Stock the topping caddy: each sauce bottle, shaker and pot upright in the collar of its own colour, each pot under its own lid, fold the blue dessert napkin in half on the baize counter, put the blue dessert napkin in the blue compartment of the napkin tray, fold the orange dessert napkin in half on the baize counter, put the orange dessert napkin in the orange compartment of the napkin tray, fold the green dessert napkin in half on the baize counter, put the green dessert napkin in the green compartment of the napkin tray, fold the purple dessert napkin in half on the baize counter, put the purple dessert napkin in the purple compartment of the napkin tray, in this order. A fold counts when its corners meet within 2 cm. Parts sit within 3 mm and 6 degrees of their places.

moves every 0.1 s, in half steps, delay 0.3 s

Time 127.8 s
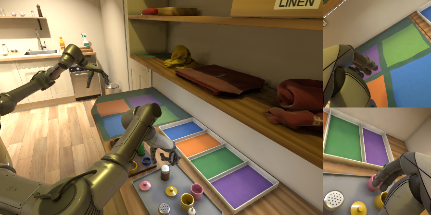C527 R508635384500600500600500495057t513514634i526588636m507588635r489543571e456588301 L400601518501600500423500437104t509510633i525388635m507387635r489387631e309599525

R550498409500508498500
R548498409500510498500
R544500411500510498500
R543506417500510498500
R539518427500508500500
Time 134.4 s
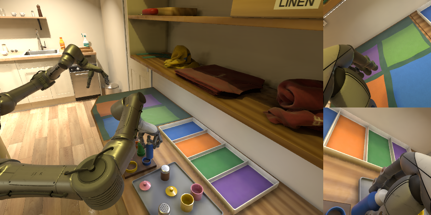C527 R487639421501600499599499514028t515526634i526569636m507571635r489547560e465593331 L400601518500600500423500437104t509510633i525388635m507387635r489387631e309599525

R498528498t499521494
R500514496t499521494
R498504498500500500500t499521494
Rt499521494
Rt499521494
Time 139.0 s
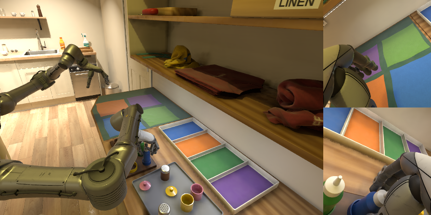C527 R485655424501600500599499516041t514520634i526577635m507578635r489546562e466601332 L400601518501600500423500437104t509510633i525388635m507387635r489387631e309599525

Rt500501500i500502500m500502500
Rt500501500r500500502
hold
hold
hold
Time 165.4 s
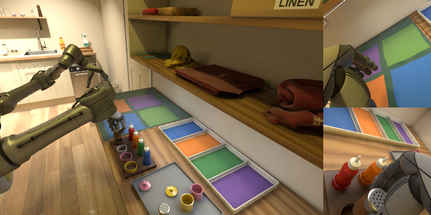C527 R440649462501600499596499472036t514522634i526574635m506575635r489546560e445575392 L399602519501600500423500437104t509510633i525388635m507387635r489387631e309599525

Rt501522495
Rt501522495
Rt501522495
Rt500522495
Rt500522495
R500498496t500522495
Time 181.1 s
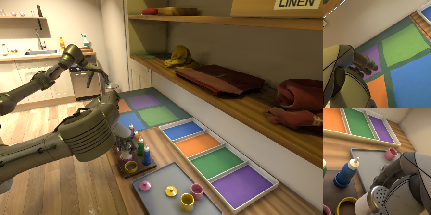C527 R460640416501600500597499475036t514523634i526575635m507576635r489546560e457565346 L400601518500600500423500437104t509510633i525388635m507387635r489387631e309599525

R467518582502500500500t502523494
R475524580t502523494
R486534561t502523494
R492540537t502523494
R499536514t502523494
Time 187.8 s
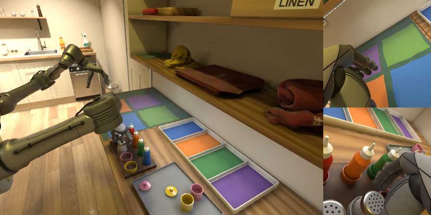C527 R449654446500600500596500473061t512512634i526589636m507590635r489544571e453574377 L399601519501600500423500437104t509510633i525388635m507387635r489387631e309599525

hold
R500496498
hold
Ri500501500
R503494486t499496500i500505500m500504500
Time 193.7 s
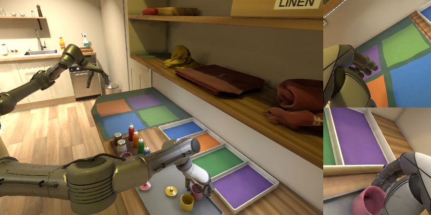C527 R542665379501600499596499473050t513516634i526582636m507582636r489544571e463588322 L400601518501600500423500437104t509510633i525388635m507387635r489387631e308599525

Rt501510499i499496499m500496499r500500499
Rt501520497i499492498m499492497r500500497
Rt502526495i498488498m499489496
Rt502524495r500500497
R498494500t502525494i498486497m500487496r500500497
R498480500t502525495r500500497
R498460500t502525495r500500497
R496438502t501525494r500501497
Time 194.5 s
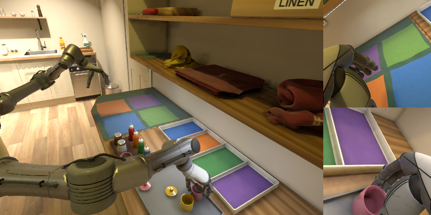C527 R542665379501600499596499473044t513519634i526580636m506579635r489544567e463588322 L400601518501600500423500437104t509510633i525388635m507387635r489387631e308599525

R492428503t501525494r500501497
R472434506t501525494r500501497
R448448507t501525494r500501498e487466485
R425464513t501525495m500488497e487468481
R411478518500500502500t501525495r500502499e487474481
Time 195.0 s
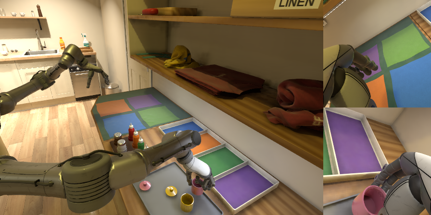C527 R541653379501600500596499473044t513519634i526579635m506578635r489545563e461582319 L400601518500600500423500437104t509510633i525388635m507387635r489387631e308599525

R407486518t501525495
R407488516t501525494
R403488516t501526494
R403486518t501526494
R405486518t501526494
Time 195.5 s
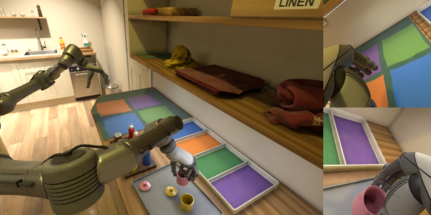C527 R521646383501600500596499473044t513519634i526579635m506578635r489547560e457574313 L400601518500600500423500437104t509510633i525388635m507387635r489387631e309599525

R407486520t501525494
R407488522t501525494
R410488528t500525494
R414492540t500525494e507486542
R421498553t500525494e512486561
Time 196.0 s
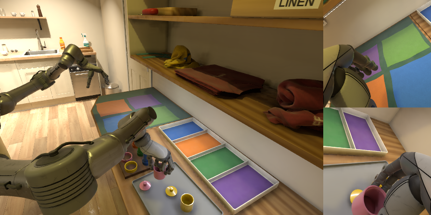C527 R497643387501600500596499473044t513519634i526579635m506578635r489547560e455571311 L400601518500600500423500437104t509510633i525388635m507387635r489387631e309599525

R424500561t500525494e515490573
R428500565t500525494e515492579
R430500565t500525494e511494581
R434500564t500525494e507496586
R444506570t500525494e506502590
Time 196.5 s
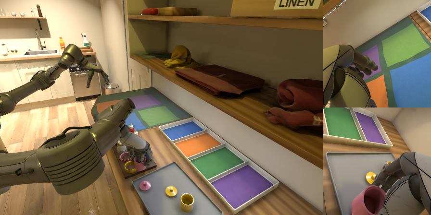C527 R476642400501600500596499473044t513519634i526579635m506578635r489547560e458567325 L400601518500600500423500437104t509510633i525388635m507387635r489387631e309599525

R455512577t500525494e504508596
R465518580t500525494e502514596
R471524578t500525494e498518590
R480530559t500525494
R486536537t499525494
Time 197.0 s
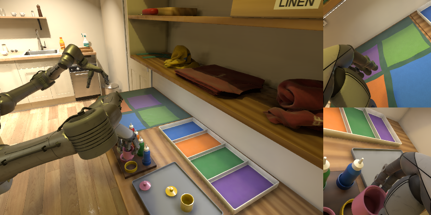C527 R462644418501600499596499473044t513519634i526579635m506578635r489547560e458568349 L399601518501600500423500437104t509510633i525388635m507387635r489387631e309599525

R493532514t499525494
R496526502t499525494
R498516498t499525494
Rt499525494
Rt499525494
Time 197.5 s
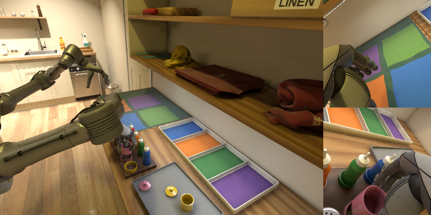C527 R458652430500600499596500473044t513519634i526579635m506578635r489547560e458573361 L399601519501600500423500437104t509510633i525388635m507387635r489387631e309599525

Rt499525494
Rt499525494
Rt499525494
R500498496t499525494
Rt499525494
R500498496t499525494
Rt498525494
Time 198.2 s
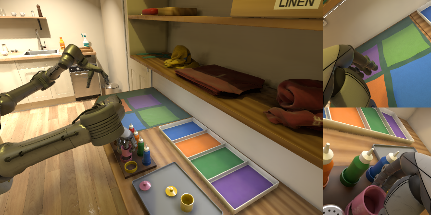C527 R458654430500600500596500473044t513519634i526579635m506578635r489547560e458573361 L399601518501600500423500437104t509510633i525388635m507387635r489387631e309599525

Rt498525494
Rt498525494
R498500496t498525494
R494500494t498525494
R490502493t498525494
R492504495t498525494
R496508496t498525494
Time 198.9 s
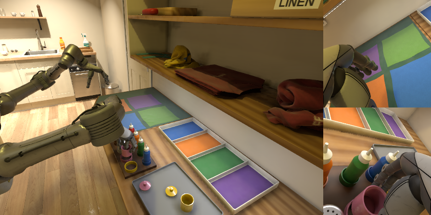C527 R458654429500600500596500473044t513519634i526579635m506578635r489547560e459573360 L399601519501600500423500437104t509510633i525388635m507387635r489387631e309599525

R498510498t498525494
R498510498t498525494
R498510498t498525494
R498510496t498525494m501488496
R500510496t498525494
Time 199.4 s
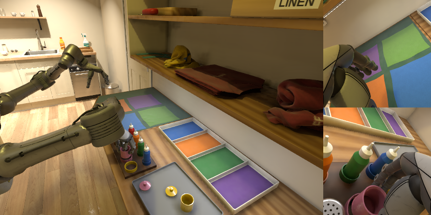C527 R457656429500600500596500473044t513519634i526579635m506578635r489547560e459575361 L399601518501600500423500437104t509510633i525388635m507387635r489387631e309599525

R500508498t497525494
R500508498t497525494m500489496
R498508498t497525494
R498508498t497525494
R498508498t497525495
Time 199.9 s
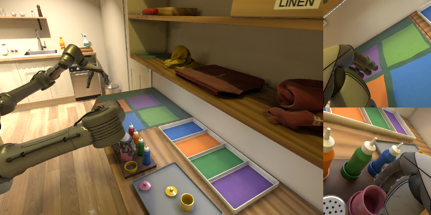C527 R457659429500600500596500473044t513519634i526579635m507578635r489547560e459576361 L399601518501600500423500437104t509510633i525388635m507387635r489387631e309599525

R498508498t497525495
R498510498t497525495
R498510498t497525494
R500498498t497526495
Rt497525494
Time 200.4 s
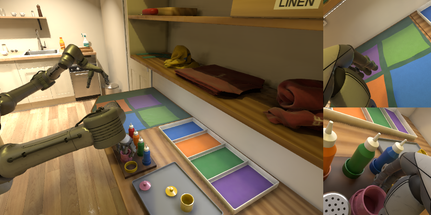C527 R457662429500600500596500473044t513518634i526579635m507578635r489547560e459578362 L399601518501600500423500437104t509510633i525388635m507387635r489387631e309599525

Rt497525494
R498498498t497526494m500489497
Rt497526494
Rt497526494
Rt497524495i498488498
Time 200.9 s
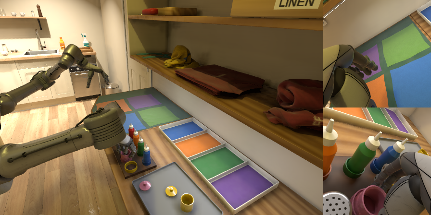C527 R457662429500600500596499473045t513518634i527580635m507579635r489547560e459578362 L399601518501600500423500437104t509510633i525388635m507387635r489387631e309599525

Rt498512498i499494499m500495499
Rt500499500i500499500m500499500
Ri500501500m500501500
hold
Rt500500499i500501500m500501500
Rt500499500i500501500m500502500
Rt499495500i499506500m500506500r500499501
Rt499493501i499510500m500511500r500498505
Rt499492500i499511500m500512500r500497507
Rt499495500r500498507
Rt500498500r500499506
hold
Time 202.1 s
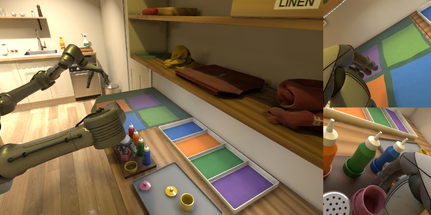C527 R457662429500600500596500473065t512510634i526591636m507590635r489545565e459578362 L399601518501600500423500437104t509510633i525388635m507387635r489387631e309599525

hold
Rr500500501
R500496498
R500492498
R500484498
R498472500
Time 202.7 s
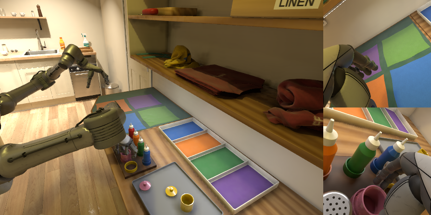C527 R457662429500600500596500473070t512508634i526594636m507594635r489544571e459578362 L399601518501600500423500437104t509510633i525388635m507387635r489387631e309599525

R498460498
R498450498
R500448498
R500450498
R500464498
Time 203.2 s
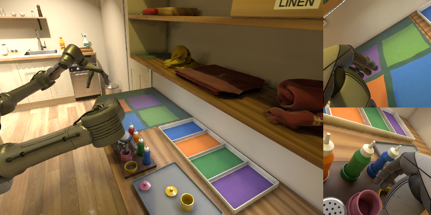C527 R457654429500600500596500473070t512508634i526594636m507594635r489544571e459573360 L399601518501600500423500437104t509510633i525388635m507387635r489387631e309599525

R498482498
hold
hold
R502498496t500499500i500501500m499501500
R505494480t499497500i500504500m499504500
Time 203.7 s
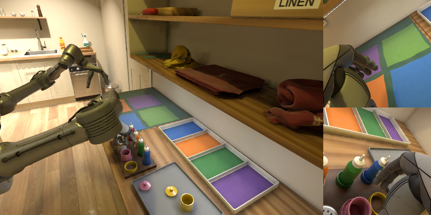C527 R456647429500600500596500473070t512508634i526594636m507594635r489544571e458570359 L399601519501600500423500437104t509510633i525388635m507387635r489387631e309599525

R510488461
R514480441
R521476426
R531476418
R541478417
R555486422
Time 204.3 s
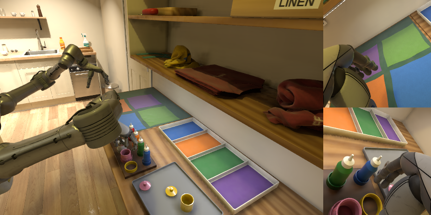C527 R459644420500600500596499473076t511505634i526597636m506598635r489544571e458568346 L399601519501600499423500437104t509510633i525388635m507387635r489387631e309599525

R566494430e493504418
R574500433e489506427
R574502435
R576504435
R578506439
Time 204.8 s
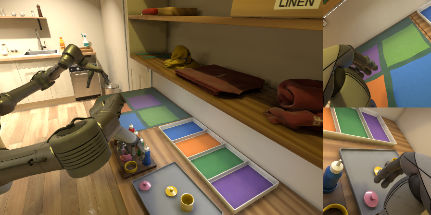C527 R473641401500600500596500473076t511505634i526597636m506598635r489544571e457568322 L400601518501600500423500437104t509510633i525388635m507387635r489387631e309599525

R581508445
R585510450
R585510452
R585510452
R585510452e499510490
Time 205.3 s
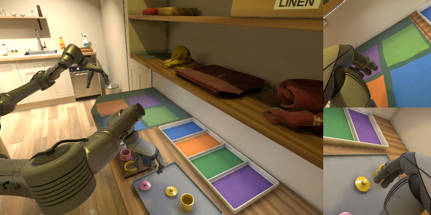C527 R494643385500600499596500473076t511505634i526597636m506598635r489544571e454572308 L400601518501600500423500437104t509510633i525388635m507387635r489387631e309599525

R585512454
R585514454
R581520455
R566534464
R545550475
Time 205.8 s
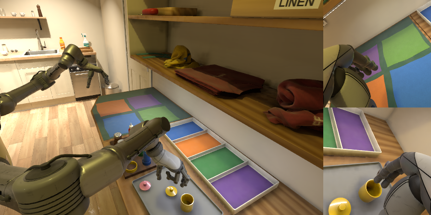C527 R518646373499600499596501473076t511505634i526597636m506598635r489544571e454575304 L400601518501600500423500437104t509510633i525388635m507387635r489387631e309599525

R521560489
R504562498
R496550502
R496534502
R496518502
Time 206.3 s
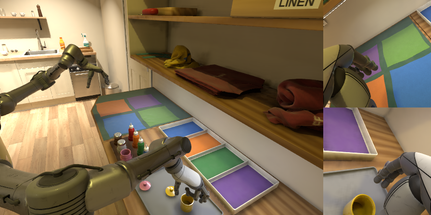C527 R531658366500600499596500473076t511505634i526597636m506598635r489544571e456582306 L400601518501600500423500437104t509510633i525388635m507387635r489387631e309599525

hold
hold
R498496500
Rt500501500i500499500m500498500
R498498500t501504500i500496500m500495500
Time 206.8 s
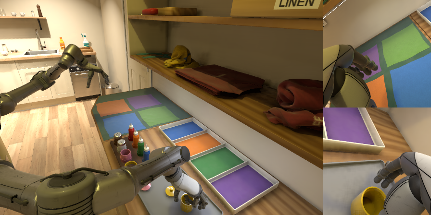C527 R531665366500600500596500473076t511505634i526597636m506598635r489544571e457584306 L400601518501600500423500437104t509510633i525388635m507387635r489387631e309599525

R496500502
Rt501504500i500496500m500495500
Rt501504500i500495500m501495500
Rm501495500
Rt501504500i500495500m500495500
Rt501504500i500495500m500495500
Rt501504500i500495500m500495500
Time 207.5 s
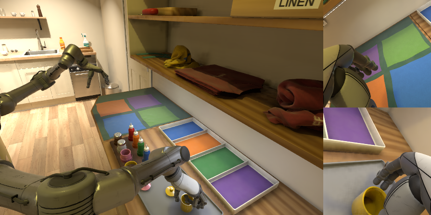C527 R531666366500600500596500473064t512510634i525591636m507590635r489544571e457584307 L400601518500600500423500437104t509510633i525388635m507387635r489387631e309599525

Rt501504500i500495500m500495500
Rt501504500i500495500m500495500
Rt501504500i500495500m500495500
Rt501504500i500495500m500495500
Rt500501500i500499500m500499500
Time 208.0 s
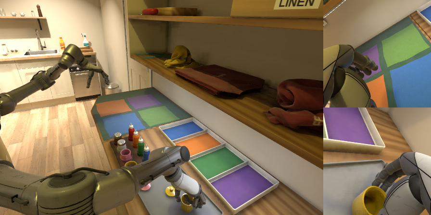C527 R531666366500600500596500473051t513516634i525584636m507582635r489544571e457584307 L400601518501600500423500437104t509510633i525388635m507387635r489387631e309599525

Rt501510499i500496499m500496499r500500499
Rt501520496i499492498m500492497r500500497
Rt502526495i499488498m499489496
Rt502524495r500500497
Rt502525494i499486497m499487496r500500497
Rt502525494r500500497
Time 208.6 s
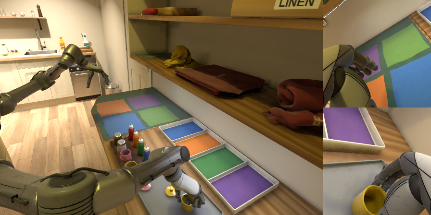C527 R531666366500600500596500473044t513519634i526580635m507579635r489544569e457584307 L400601518500600500423500437104t509510633i525388635m507387635r489387631e309599525

Rt502524495i498486497r500500497
R496498500t502525495r500501497
R496496502t502525495r500501497
R496496502t502525495m500489497r500501497
Rt502525495
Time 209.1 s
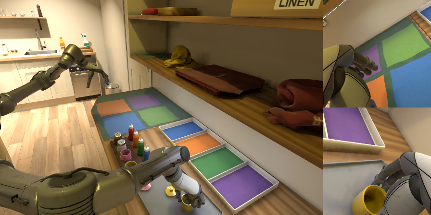C527 R531666366500600500596500473043t513519634i526580635m506578635r489544565e457584307 L400601518500600500423500437104t509510633i525388635m507387635r489387631e309599525

Rt501525495r500501498
Rt501525494
R498488498t501525494r500502499
R498472498t501525494
R496452500t501525494
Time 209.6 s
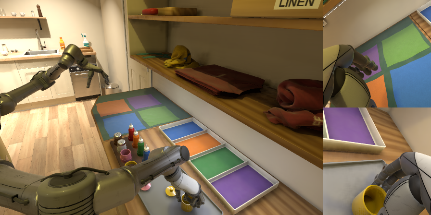C527 R530666367500600500596500473043t513519634i526580635m506578635r489546561e457584307 L400601518500600500423500437104t509510633i525388635m507387635r489387631e309599525

R492434503t501525494e492474499
R475436510t501525494
R451452523t501524495
R430472535t501524495
R416484541t501524495
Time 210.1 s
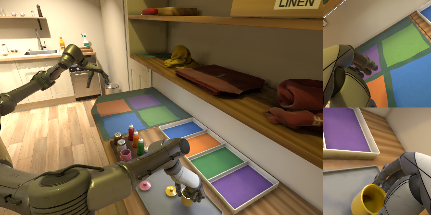C527 R528654367500600500596500473042t514520634i526580635m506577635r489547560e455579305 L400601518500600500423500437104t509510633i525388635m507387635r489387631e309600525

R411490544t501524494
R408492542t500524494
R410490542t500524494
R413490544t500524494
R413490546t500524494e510484537
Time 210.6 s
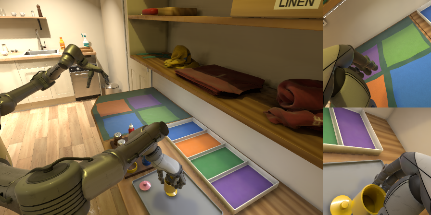C527 R508650377501600500596499473042t514520634i526580635m506577635r489547560e454575305 L400601518500600500423500437104t509510633i525388635m507387635r489387631e309600525

R413492546t500524495
R417492549t500524495
R423494557t500524495m501490497
R432494566t500524494
R438494572t500524494
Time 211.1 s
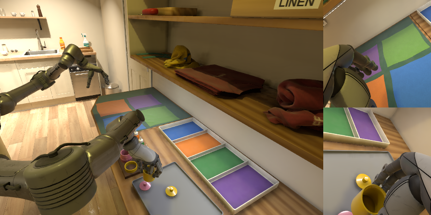C527 R486648389501600500596499473042t514520634i526580635m506577635r489547560e456572312 L400601518500600500423500437104t509510633i525388635m507387635r489387631e309599525

R443498574t500524494e512492591
R443500574t500524494
R450508563t500524494
R465522542t500524495
R481532521t500524495
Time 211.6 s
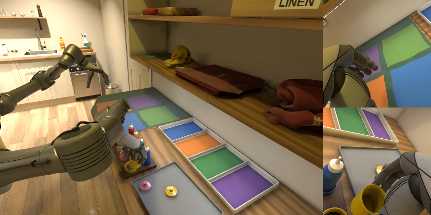C527 R470647407501600500596499473042t514520634i526580635m507577635r489547560e459570333 L400601518500600500423500437104t509510633i525388635m507387635r489387631e309599525

R492530506t500524495
R498520500t500524494
Rt500524494
Rt500524494
R498498498t500524494
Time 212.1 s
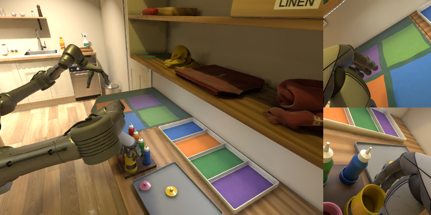C527 R465654413500600499596500473042t514520634i526580635m507577635r489547560e461573343 L400601518501600500423500437104t509510633i525388635m507387635r489387631e309599525

Rt500524494
R500500496t500524495i498486497
R500502494t500524495
R500504494t500524495
R500508496t500524494
R500508496t500524494
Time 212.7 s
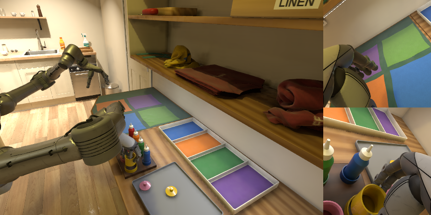C527 R465655413500600500596500473042t514520634i526580635m507577635r489547560e461573342 L399601518501600500423500437104t509510633i525388635m507387635r489387631e309599525

R498510498t500524494
R498508498t500524494
R498510498t500524494
R498508498t500524495
R498510498t500524495
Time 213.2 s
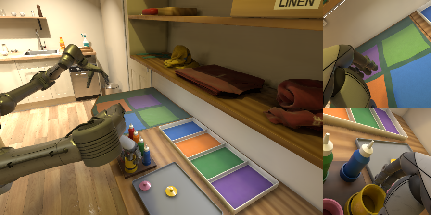C527 R465657413500600500596500473042t514520634i526580635m507577635r489547560e461575342 L400601518501600500423500437104t509510633i525388635m507387635r489387631e309599525

R500508498t500524495
R500508498t500524494
R500508498t500524494
R500508498t500524494
R498508498t500524494
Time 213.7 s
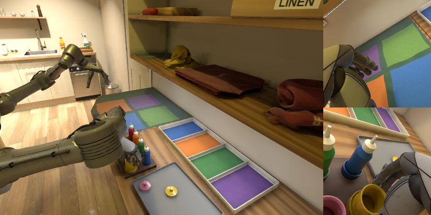C527 R466660412500600500596500473042t514520634i526580635m507577635r489547560e462576343 L400601518501600500423500437104t509510633i525388635m507387635r489387631e309599525

R498510498t500524494
R498510498t500524495
R498510498t500524494
R500498498t500525494
R500496498t500525495
